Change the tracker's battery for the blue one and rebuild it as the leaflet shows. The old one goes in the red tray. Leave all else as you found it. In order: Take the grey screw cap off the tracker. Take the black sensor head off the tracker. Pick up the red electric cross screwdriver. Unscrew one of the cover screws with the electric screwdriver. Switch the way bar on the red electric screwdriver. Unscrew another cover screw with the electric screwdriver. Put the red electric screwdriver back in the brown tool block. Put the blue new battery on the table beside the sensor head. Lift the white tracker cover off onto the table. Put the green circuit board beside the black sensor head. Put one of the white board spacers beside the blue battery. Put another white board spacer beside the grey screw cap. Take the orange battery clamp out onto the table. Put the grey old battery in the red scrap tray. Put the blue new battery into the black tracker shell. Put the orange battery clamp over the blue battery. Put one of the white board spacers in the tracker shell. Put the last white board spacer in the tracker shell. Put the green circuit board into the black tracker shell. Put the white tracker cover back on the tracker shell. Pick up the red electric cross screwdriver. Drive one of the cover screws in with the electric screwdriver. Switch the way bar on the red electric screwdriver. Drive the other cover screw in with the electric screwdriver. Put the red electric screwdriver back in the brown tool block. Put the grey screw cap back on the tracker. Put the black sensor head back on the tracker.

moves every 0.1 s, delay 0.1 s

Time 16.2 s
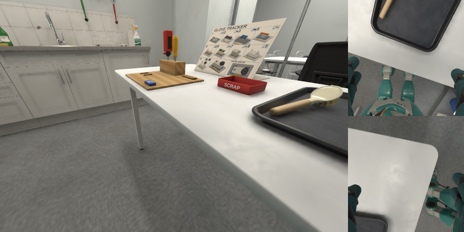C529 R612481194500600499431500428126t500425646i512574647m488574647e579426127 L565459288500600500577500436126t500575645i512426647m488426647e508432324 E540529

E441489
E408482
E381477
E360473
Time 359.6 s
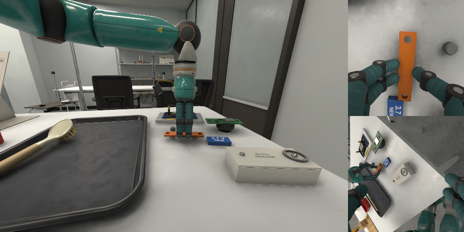C517 R587489282453577544556564447109t500436645i512563646m488562647e624447182 L502535335500600495506505600017t500517646i512483647m488483647e428468331 E522517

L500502500
L500502500
hold
L500501500
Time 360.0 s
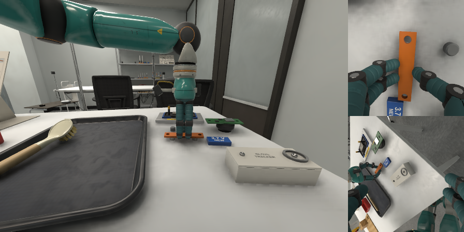C517 R587489282453577544556564447109t500436645i512563646m488562647e624447182 L502536335500600495506505600017t500517646i512483647m488483647e428469331 E522517

hold
hold
L500501500
hold
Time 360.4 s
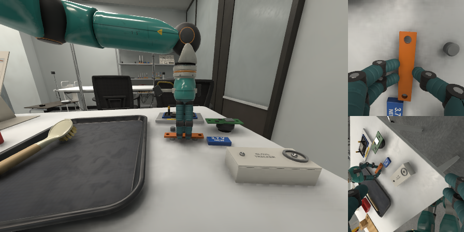C517 R587489282453577544556564447109t500436645i512563646m488562647e624447183 L502536335500600495506505600017t500517646i512483647m488483647e428469331 E522517

hold
Lt500496499i500503499m500504499
Lt500499500i500501500m500501500
Lt500502500i500498500m500498500
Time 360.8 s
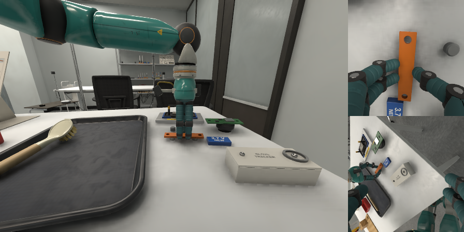C517 R587489282453577544556564447109t500436645i512563646m488562647e624447183 L502536335500600495506505600018t500518646i512483647m488483647e428469331 E522517

Lt500503500i500497500m500497500
Lt500504500i500496500m500496500
Lt500504500i500495500m500495500
Li500497500m500497500
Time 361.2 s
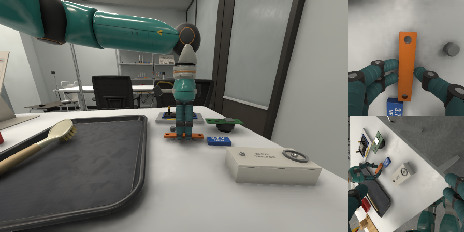C517 R587489282453577544556564447109t500436645i512563646m488562647e624447183 L502536335500600495506505600025t500522646i512480647m488480647e428469331 E522517

hold
hold
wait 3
L500496500
L501492502
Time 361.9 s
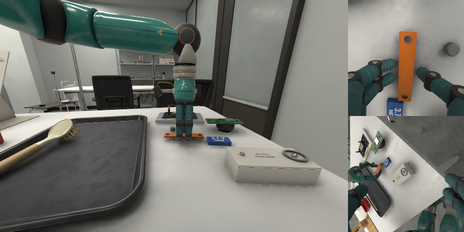C517 R587489282453577544556564447109t500436645i512563646m488562647e624447182 L502535335500600495506505600029t500524646i512477647m488478647e428469331 E522517

L501486506
L500481510
L499481516
L499483523
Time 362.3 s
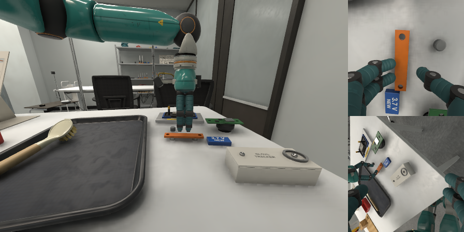C517 R587489282453577544556564447109t500436645i512563646m488562647e623447182 L502528339500600495506505600029t500524646i512477647m488478647e428465331 E522517

L500486528e506490501
L500488529t500501500i500499500m500499500
L499491530501500500500
L498495531i500498500m500498500
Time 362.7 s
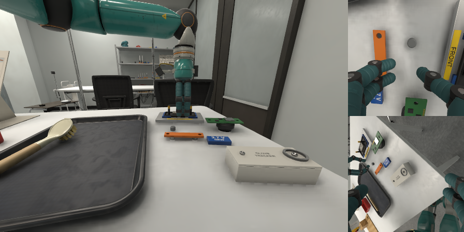C517 R587489283453577544556564447109t500436645i512563646m488562647e624447183 L502522352500600495506505600030t500524646i512477647m488477647e431462331 E522517

L499498533502500500500
L499499534503500500500t500502499
L499500534
L499502534502500500500i500499500m500499500
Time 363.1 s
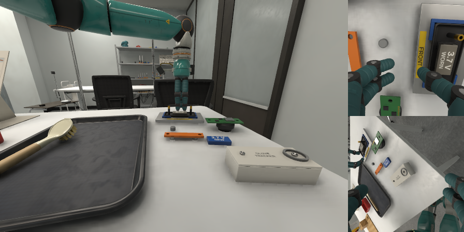C517 R587489282453577544556564447109t500436645i512563646m488562647e624447183 L501522366500600497506503600033t500526645i512475647m488476647e436462332 E522517

L500505531502500500500t500501500
L500507528502500500500
L500508521
L501509515502500500500
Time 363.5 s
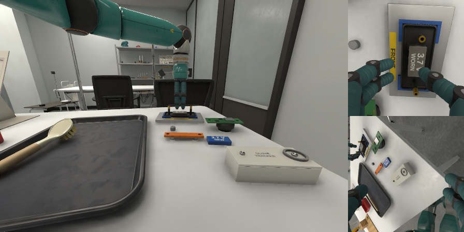C517 R587489283453577544556564447109t500436645i512563646m488562647e624447183 L501525378500600499506501600035t500527645i512475647m488475647e443464332 E522517

L501507509
L500504505
L499502502
hold
